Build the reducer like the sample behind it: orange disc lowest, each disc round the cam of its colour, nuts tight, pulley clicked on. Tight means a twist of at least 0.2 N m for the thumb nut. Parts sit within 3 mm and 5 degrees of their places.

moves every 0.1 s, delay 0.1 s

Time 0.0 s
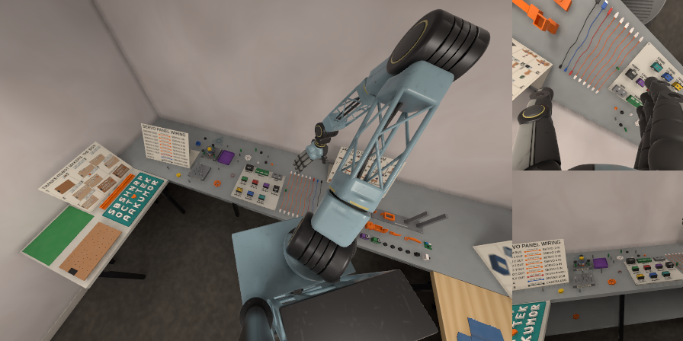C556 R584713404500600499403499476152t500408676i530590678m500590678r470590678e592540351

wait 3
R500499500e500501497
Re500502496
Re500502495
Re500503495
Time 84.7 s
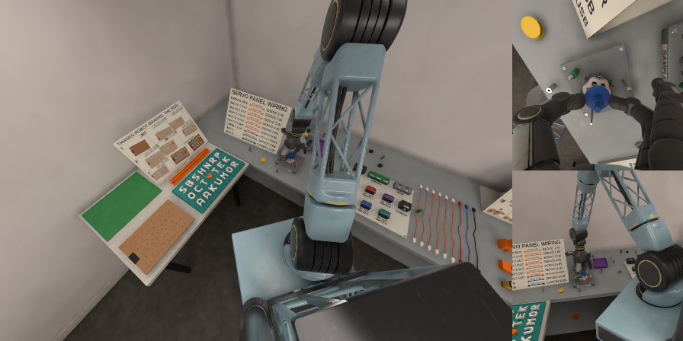C556 R553702412500600500580500559036t500469658i530600674m500529660r470594676e550531355

R500505499
R499504500
hold
hold
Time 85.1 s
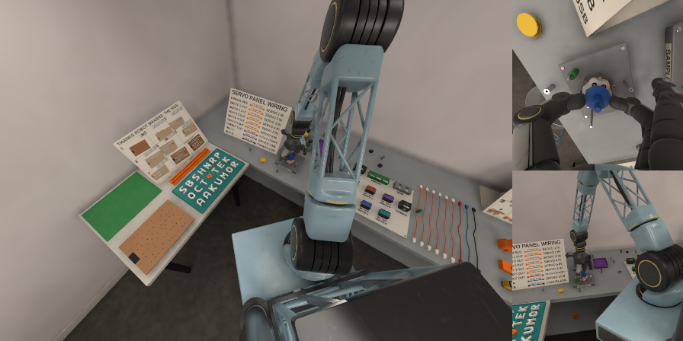C556 R553704412500600500580500559036t500469658i530600674m500529660r470594676e550532357

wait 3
R500506500500499500500
R500512500
R500509500
hold
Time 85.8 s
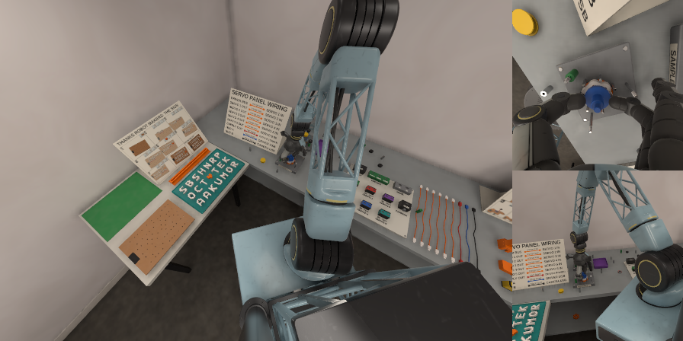C556 R553707412500600499580500560036t500469658i530600674m500529660r470594676e551534358

R501501500
hold
hold
hold
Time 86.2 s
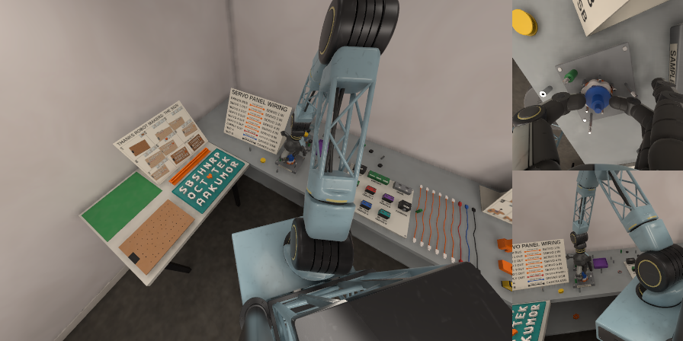C556 R553707412500600500580500560037t500469658i530600674m500529660r470594676e551534359

Rt500503499m500495498
Rt500499500m500499500
Rm500501500
Rt500499500
Rt500498500m500502500
Rm500502500
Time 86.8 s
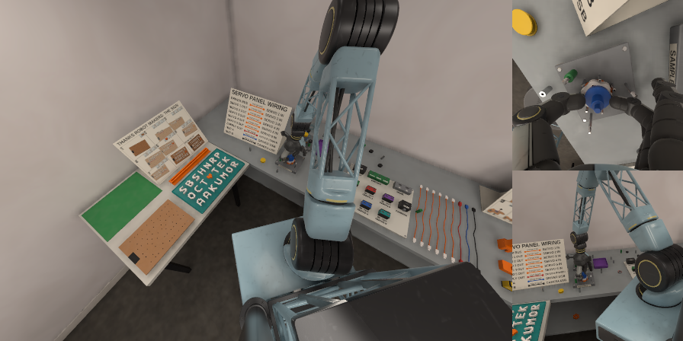C556 R553707412500600500580500560038t500468657i530600674m500530660r470594676e551534359

Rt500496500m500502500
Rt500496501
hold
Rt500497501
hold
Rt500497501
hold
Rt500498502
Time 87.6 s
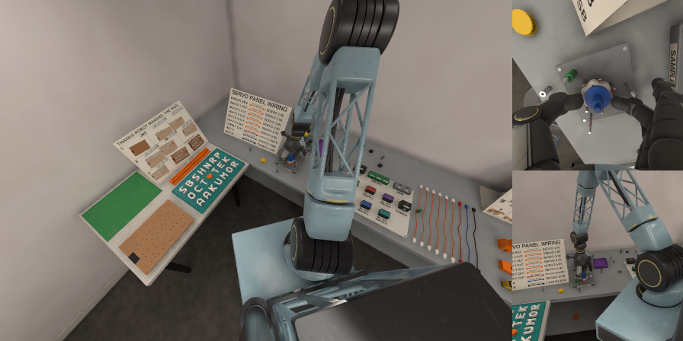C556 R553707412500600499580500560043t500465657i530600674m500532660r470594676e551534359

hold
R500497499
R501490499
R509484497t500501500i500504497r500506497
R521483493i500514491r500516491
R535486489t500502499i500516490r500520488
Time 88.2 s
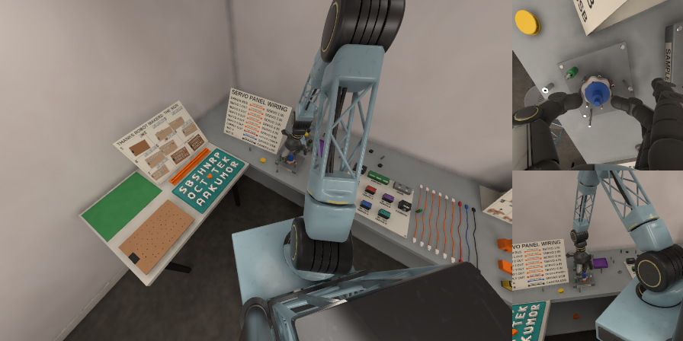C556 R556702411500600500580500560044t500464659i530602673m500532660r470597675e553530354

R547488487i500516489r500519488
R555491487i500511491r500515489
R558493490i500508493
R558496494r500506495
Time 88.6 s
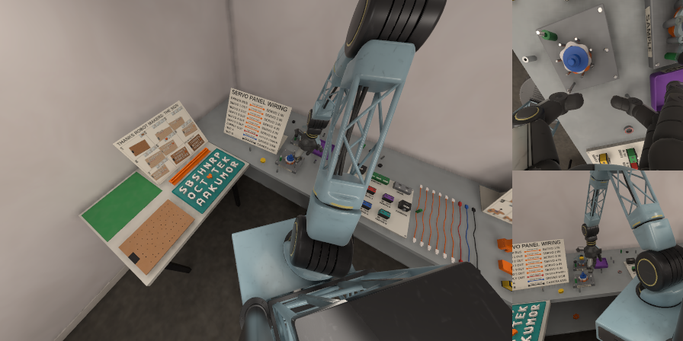C556 R577697405500600500580500560043t500465658i530621660m500532660r470620661e566527348

R558498499
R558500506e534509498
R557501512i500501499e534513501
R556504517
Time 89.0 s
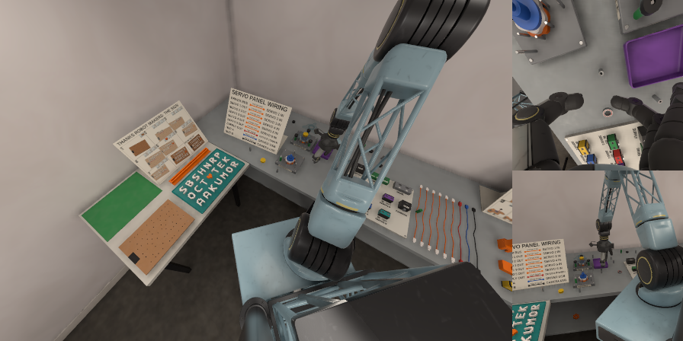C556 R602696406499600500580501560043t500465658i530624657m500532660r470625657e581531346

R553505522501501499500
R550507525
R547510526
R538514523
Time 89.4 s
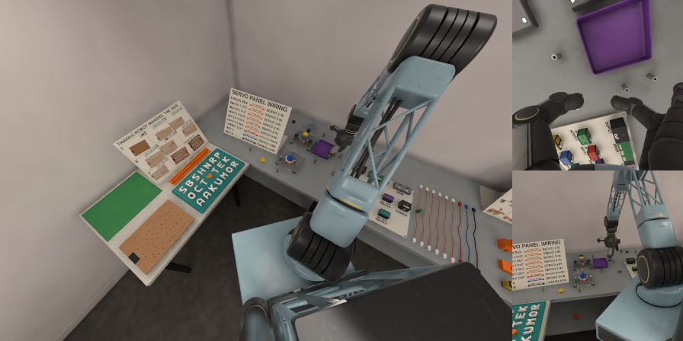C556 R625699416499600500580500559043t500465658i530625657m500532660r470625657e593541351

R525516516
R513512509
R505505504
hold
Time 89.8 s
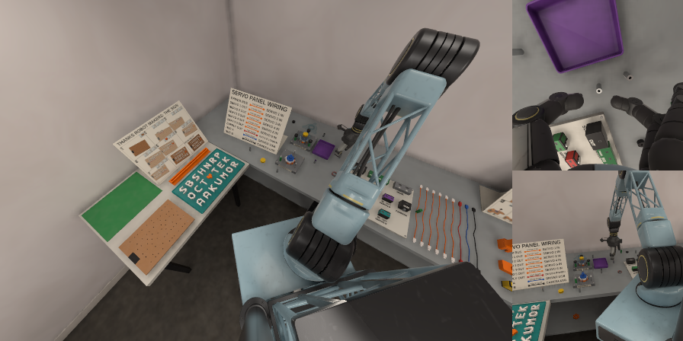C556 R635705422499600500580500559043t500465658i530625657m500532660r470625657e598548355

hold
R499500499500500500500
hold
hold
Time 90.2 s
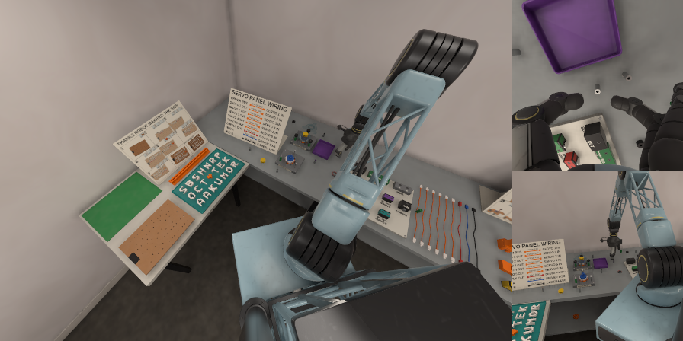C556 R635705422500600500580500559043t500465658i530625657m500532660r470625657e598548355

hold
R500506500t500505500m500496500
R501512500t500508500m500493500
R501515500t500511500m500490500
R500513500t500511500m500489500
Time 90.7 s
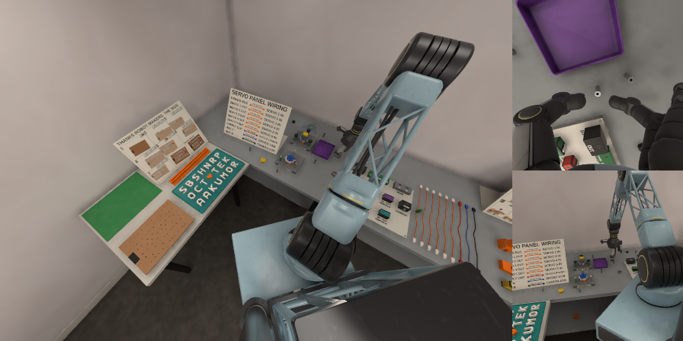C556 R635709422500600500580500559030t500472658i530625657m500525660r470625657e599551357

R500509500t500500499i500499501m500498499r500499501
R500506500t500496500i500500501m500499500r500501500
Rt500499500m500498500
Rt500503500m500496500
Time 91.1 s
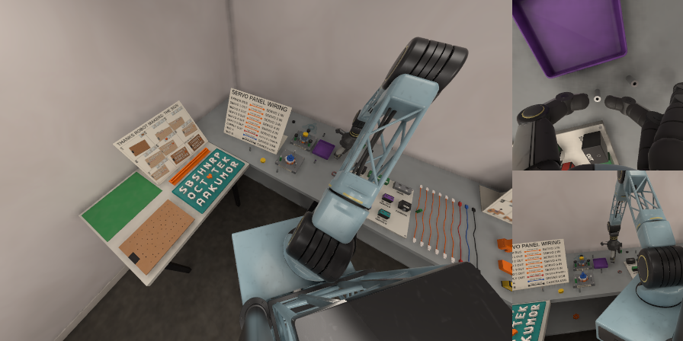C556 R635712422500600500580500559024t500473658i530625657m500521660r470625656e599552358

Rt500506500m500497500
Rt500502499
Rt500501500i500501499m500499500
Rt500503500m500496500
Rt500504500m500495500
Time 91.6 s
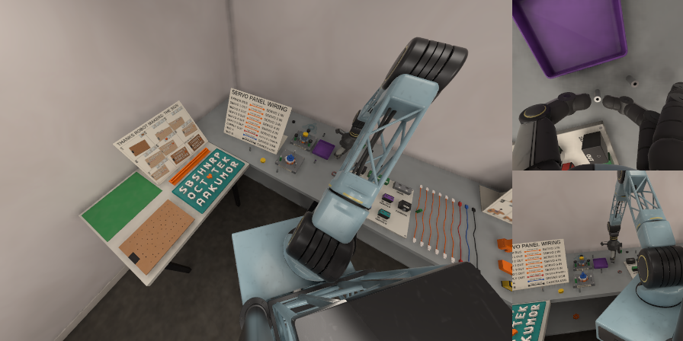C556 R635712422500600500580500559017t500477658i530623658m500518660r470624658e599552358

Rt500505500m500495500
Rt500505500i500502498m500495500
Rt500504500m500495500
Rt500504500m500495500
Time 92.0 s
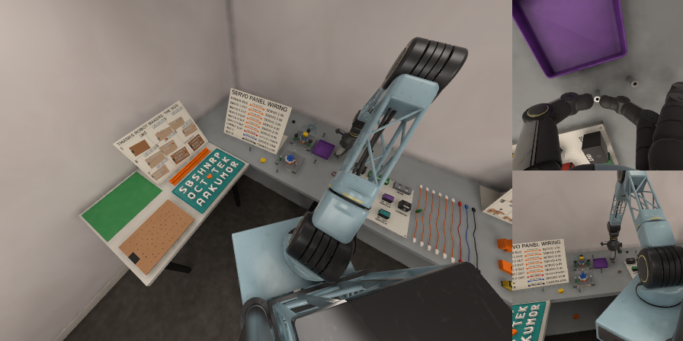C556 R635712422500600500580500559006t500482658i530623659m500512660r470624658e599552358

Rt500500499m500499500
Rt500502498i500501499m500496497r500499500
Rt500504497i500498502m500493495r500496504
R500498500t500506496i500494505m500491494r500492506
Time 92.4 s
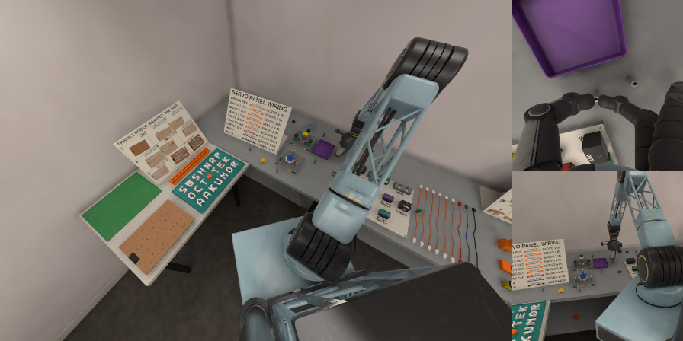C556 R635712422500600500580500559004t500483658i530621660m500510660r470622660e599552358

R500489500i500492507r500492506
R498479499i500492506m500490495r500492506
R489475497i500493505r500492505
R477477496i500494504r500492505e484479490
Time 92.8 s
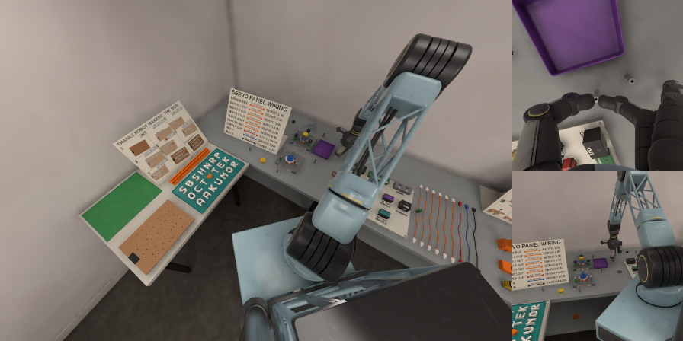C556 R634706422500600500580500559004t500483658i530612667m500510660r470612667e596547355

R461480493i500494504m500490494r500492505e477477491
R448482490r500492505e469475492
R441485489e466476493
R439489489e466478494
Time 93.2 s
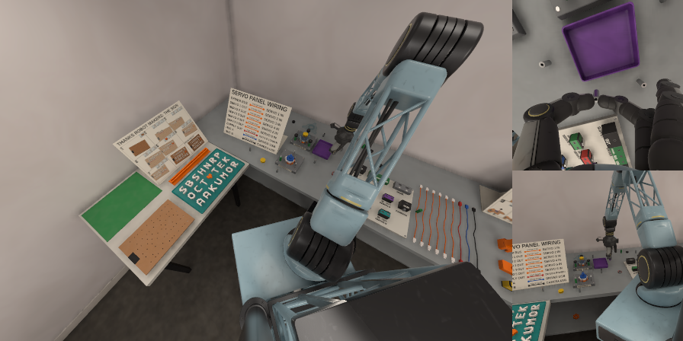C556 R616698419500600501580499559004t500483658i530606671m500510660r470602673e584536351

R439492489e466481495
R439493489e466484495
R438495488i500499501r500499500e466486495
R438497488e467488496
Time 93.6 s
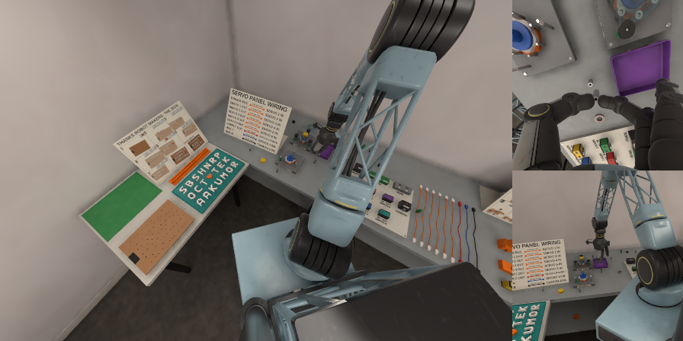C556 R589694413500600501580499559004t500483658i530606672m500510660r470600674e569529349

R440501488i500500499r500498501e469492499
R445505490t500506497i500502498r500497501e472496502
R459511492i500502499
R474513495i500495502
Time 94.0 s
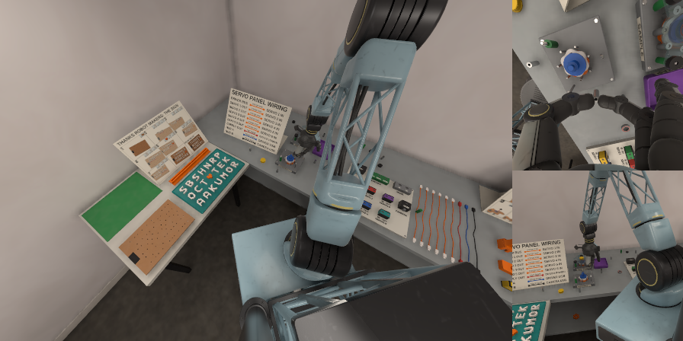C556 R567695409501600500581499559004t500483658i530605672m500510660r470598675e558526349

R488509498i500495503r500498501
Ri500501499
hold
hold
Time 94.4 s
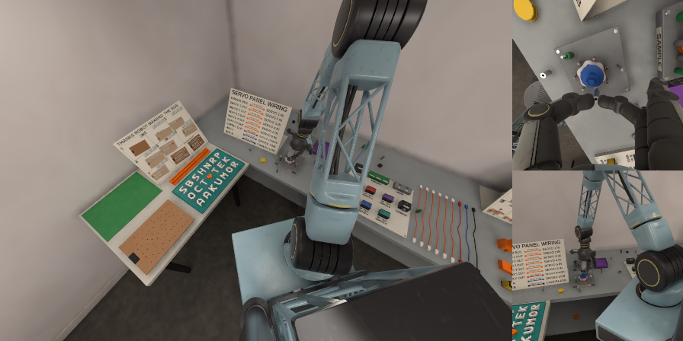C556 R560699408500600500580500559004t500483658i530600675m500510660r470595676e554528351

R500500500
hold
hold
R500502500
R501504500
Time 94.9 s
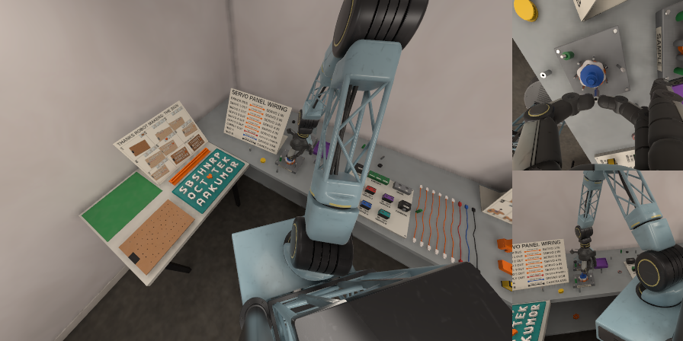C556 R560699408500600500580500559004t500483658i530603673m500510660r470594677e555528351

R502505499
R502505498
R500504498
R499505499
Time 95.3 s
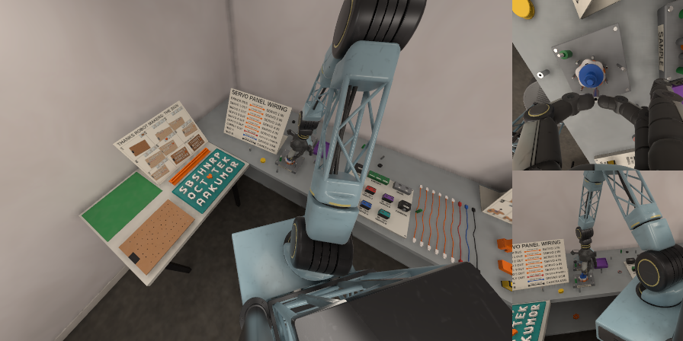C556 R560701407500600500580500559004t500483658i530603673m500510660r470594677e555529353

hold
hold
hold
R500505500
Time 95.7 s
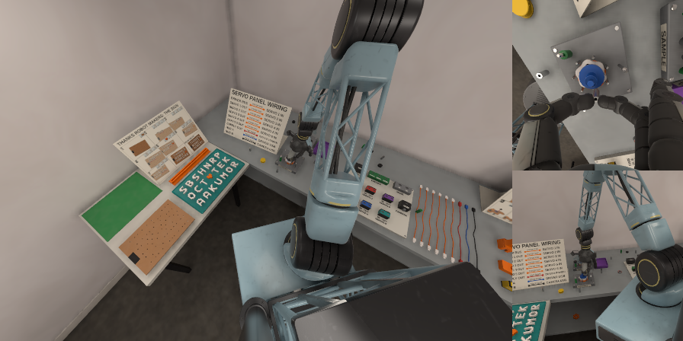C556 R560702407500600500580500559004t500483658i530603673m500510660r470594677e555529353

R500510500
R500512500
R500511500
R500507500
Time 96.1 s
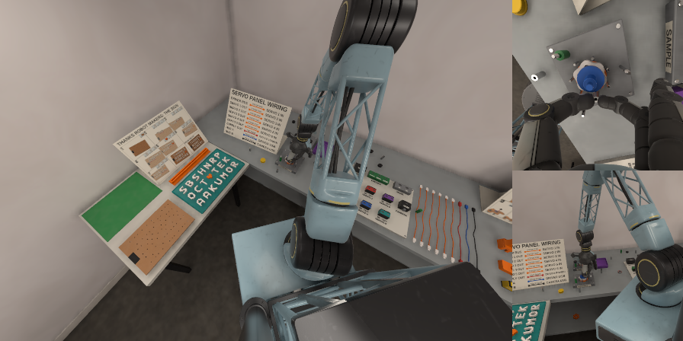C556 R560706407500600500580500559004t500483658i530603673m500510660r470594677e555532356

hold
R499500499
hold
Rt500505498i500504498m500492496
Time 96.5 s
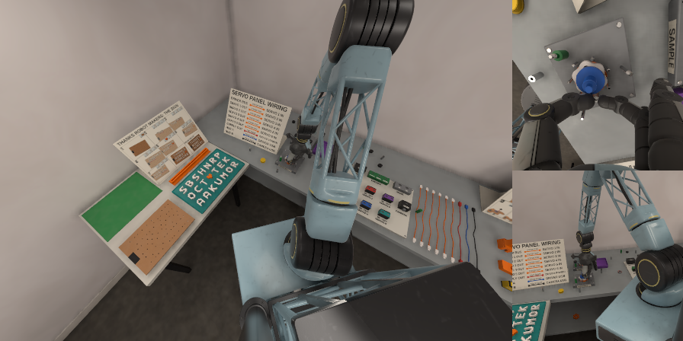C556 R560707407500600500580500559004t500483658i530603673m500510660r470594677e555533357

Rt500501499i500501499m500497499
Rt500499500i500499500m500500499
Rm500501500
Rt500498500i500500501
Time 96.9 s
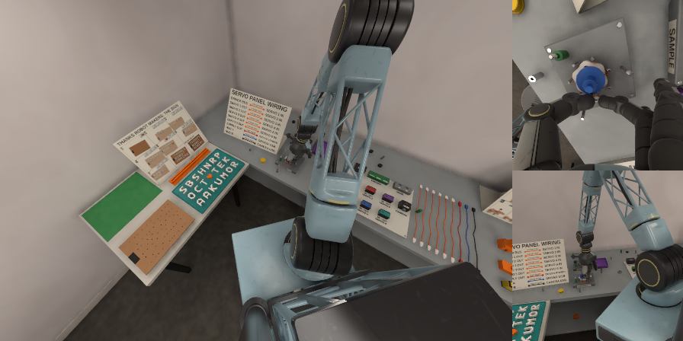C556 R560707407500600500580500559005t500483658i530602673m500512660r470594677e555533357

R500500500t500498500i500501500m500501500
Rt500496500i500503498m500504500r500504498
Rt500496500i500508495m500507500r500513493
Rt500498500i500508494r500519490
Ri500516489m500503500r500519488
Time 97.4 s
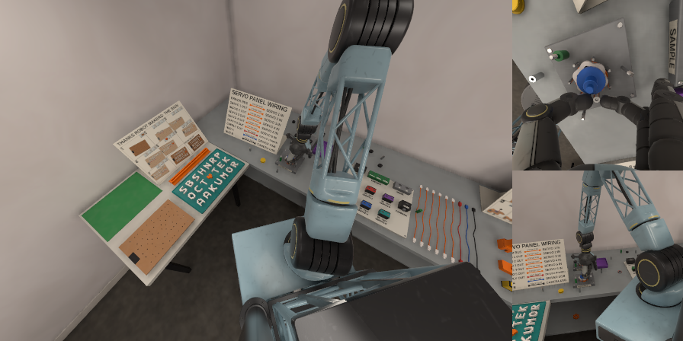C556 R560707407500600500580500559014t500479658i530606672m500516660r470603673e555533357

Rt500501500i500511492r500514490
Ri500509493r500506495
R500499500i500505496r500505496
R501492500500501500500i500505496r500505496
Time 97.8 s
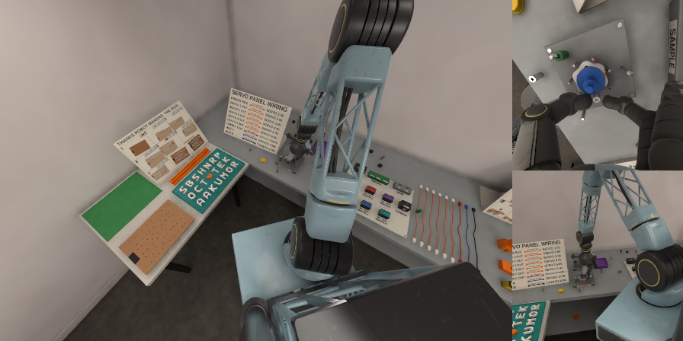C556 R560707407500600500580500559015t500480658i530617664m500518660r470617664e555533357

R505485502i500505496r500505496
R516483506500503500500i500505495r500505496
R529484512500505500500i500504496r500504496
R541487518500506500500
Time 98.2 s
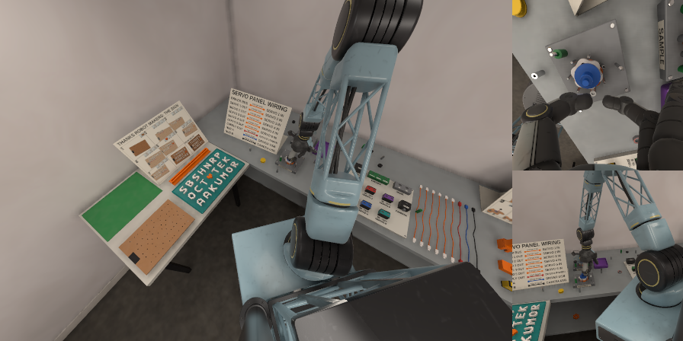C556 R565701409500600500583500556015t500480658i530622659m500518660r470621660e558530353

R550489522499508500500r500504496
R553493527499509500500r500503497
R552495532500509500500e526515509
R548497536501510500500e524519513
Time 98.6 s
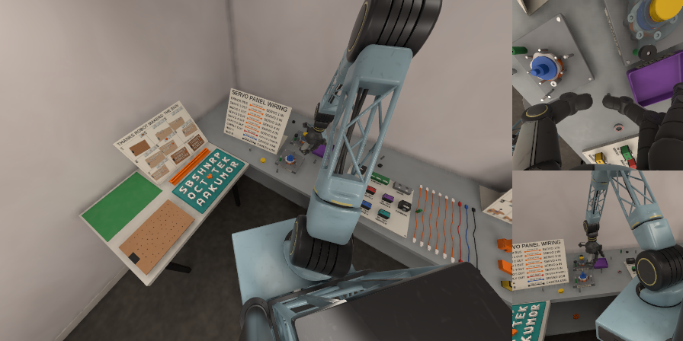C556 R586697420500600499589500546015t500480658i530624657m500518660r470620661e569534355

R545499539501510500500r500503497e519522516
R540501544500510500500e516527521
R536502548500510499500r500503497e513531524
R531504551501509499500r500503497
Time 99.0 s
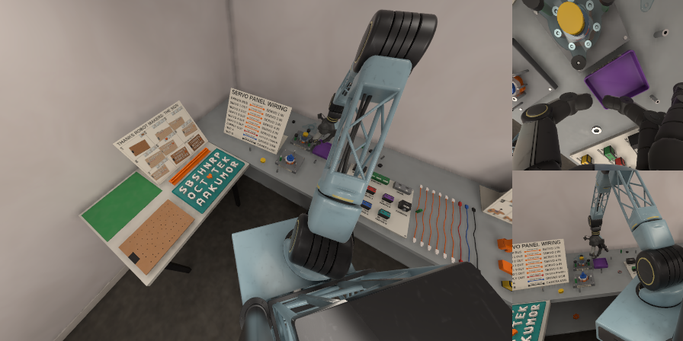C556 R605696438499600499595501532015t500480658i530624657m500518660r470618662e577546364

R526507553501509499500r500503497
R522510553501509499500r500503497
R519513549501508499500
R513515536501506500500r500505496
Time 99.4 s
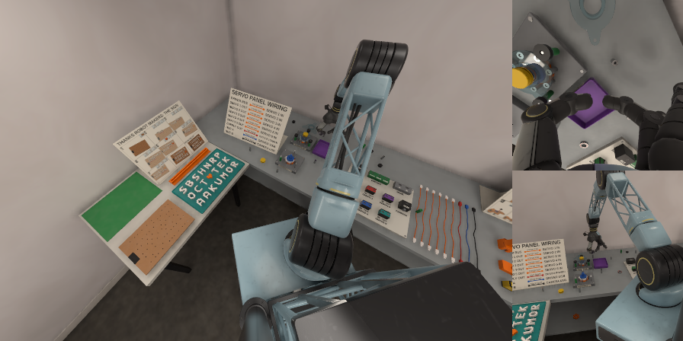C556 R617700461500600499598501518015t500480658i530624657m500518660r470616665e580565376

R507515523502503500500r500506495
R503510511502501499500
Rr500505496
Rr500505496
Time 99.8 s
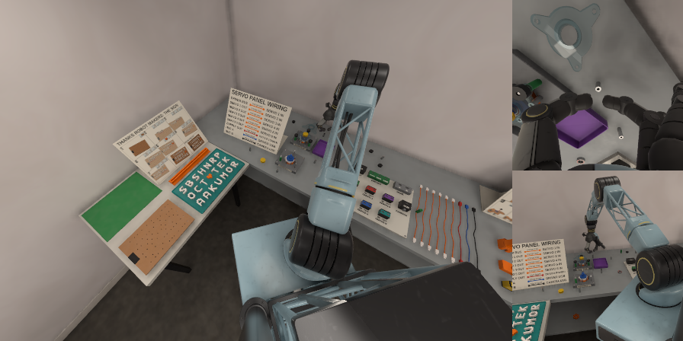C556 R620705470500600499599500514015t500480658i530625657m500518660r470619662e581572380

Rr500505496
Rr500503497
hold
hold
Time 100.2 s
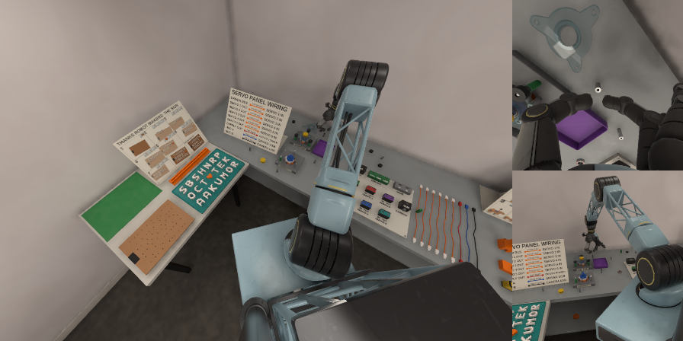C556 R620705470500600500599500514015t500480658i530625657m500518660r470623658e581572380

R501506501500502500500
R501512502500503500500
R501514502
R500512502500501500500
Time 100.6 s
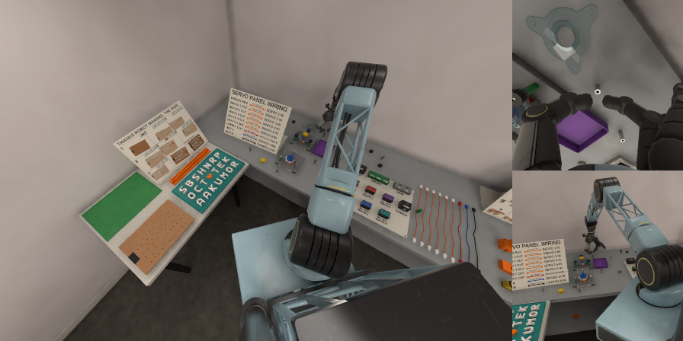C556 R620708470500600500599500512015t500480658i530625657m500518660r470624657e581575381

R500509501
R500507500
hold
hold
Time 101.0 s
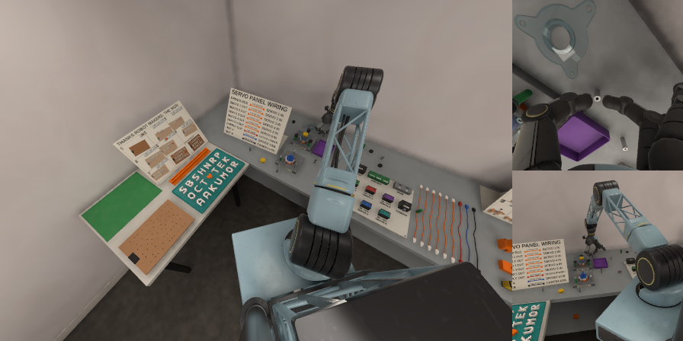C556 R620712470500600500599500511015t500480658i530625657m500518660r470624657e581577382

hold
Rt500504500m500496500
Rt500505500m500495500
Rt500505500m500495500
Rt500504500m500495500
